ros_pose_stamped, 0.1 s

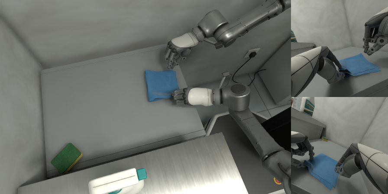R 438 -387 778, 40 24 -88, 91 -1 41, 0, tips 17 43 134, 19 56 136, 7 48 74, -11 45 65. L 444 -268 740, 43 -44 -79, -88 0 -48, 8, tips 16 -34 134, 17 -68 135, 7 -47 77, -11 -43 71. Camera 666 41 1504, -11 -40 -91, -97 26 1
right_pose: {position: {x: 0.4377, y: -0.3868, z: 0.7782}, orientation: {x: 0.671, y: 0.702, z: 0.232, w: 0.063}}
right_gripper: {position: 0.0000}
right_thumb: {thumb_x: 0.0173, thumb_y: 0.0427, thumb_z: 0.1335}
right_index: {index_x: 0.0187, index_y: 0.0558, index_z: 0.1355}
right_middle: {middle_x: 0.0072, middle_y: 0.0476, middle_z: 0.0737}
right_ring: {ring_x: -0.0111, ring_y: 0.0451, ring_z: 0.0653}
left_pose: {position: {x: 0.4437, y: -0.2685, z: 0.7396}, orientation: {x: -0.627, y: 0.708, z: -0.324, w: 0.014}}
left_gripper: {position: 0.0076}
left_thumb: {thumb_x: 0.0158, thumb_y: -0.0336, thumb_z: 0.1342}
left_index: {index_x: 0.0166, index_y: -0.0676, index_z: 0.1353}
left_middle: {middle_x: 0.0072, middle_y: -0.0472, middle_z: 0.0772}
left_ring: {ring_x: -0.0107, ring_y: -0.0435, ring_z: 0.0709}

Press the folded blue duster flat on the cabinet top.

right_thumb: {thumb_x: 0.0182, thumb_y: 0.0453, thumb_z: 0.1326}
right_index: {index_x: 0.0188, index_y: 0.0535, index_z: 0.1352}
right_middle: {middle_x: 0.0072, middle_y: 0.0476, middle_z: 0.0729}
right_ring: {ring_x: -0.0111, ring_y: 0.0451, ring_z: 0.0654}
left_pose: {position: {x: 0.4256, y: -0.2632, z: 0.7405}, orientation: {x: -0.616, y: 0.709, z: -0.342, w: 0.028}}
left_gripper: {position: 0.0121}
left_thumb: {thumb_x: 0.0155, thumb_y: -0.0309, thumb_z: 0.1342}
left_index: {index_x: 0.0162, index_y: -0.0702, index_z: 0.1351}
left_middle: {middle_x: 0.0067, middle_y: -0.0470, middle_z: 0.0785}
left_ring: {ring_x: -0.0107, ring_y: -0.0436, ring_z: 0.0707}
